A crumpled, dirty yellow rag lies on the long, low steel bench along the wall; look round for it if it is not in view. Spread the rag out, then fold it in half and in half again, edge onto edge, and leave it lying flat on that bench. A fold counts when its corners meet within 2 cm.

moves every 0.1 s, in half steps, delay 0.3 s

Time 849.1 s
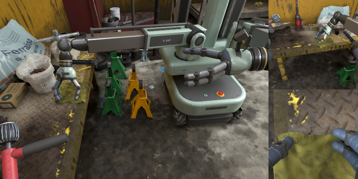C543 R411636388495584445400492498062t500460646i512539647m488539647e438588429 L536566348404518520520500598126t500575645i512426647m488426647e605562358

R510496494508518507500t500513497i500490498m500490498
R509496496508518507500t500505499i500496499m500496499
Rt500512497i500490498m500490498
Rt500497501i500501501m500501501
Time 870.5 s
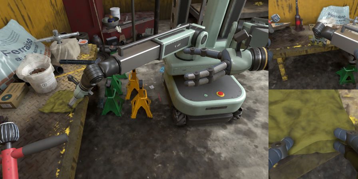C543 R421639386442579521537502593063t500459645i512540647m488540646e475593389 L536566348404518520520500598126t500575645i512426647m488426647e605562358

hold
hold
Rt500491500
hold
Rt500492500
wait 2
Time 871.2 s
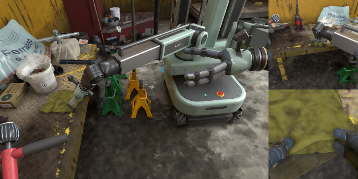C543 R421639386442579522537501593065t500458645i512540647m488539646e476593389 L536566348404518520520500598126t500575645i512426647m488426647e605562358

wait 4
R501506498501500498500
hold
R501506498501500498500
R502506501501500498500
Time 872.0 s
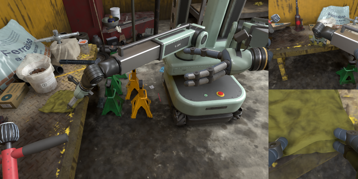C543 R421639386442579522537501593073t500450645i512540647m488539646e476593389 L536566348404518520520500598126t500575645i512426647m488426647e605562358

hold
hold
hold
Rt500488499m500501500
